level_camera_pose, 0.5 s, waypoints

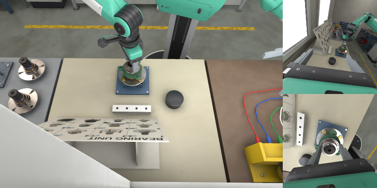R -37 586 442, 1 100 0, -43 1 90, 59. L 373 411 280, -97 24 -7, -8 -3 100, 110. Camera 717, 0 89 46, 100 0 0
R491646360501600500457501590059 L593603320403524493492497600110

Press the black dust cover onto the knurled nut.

R498637356497599485433509574095
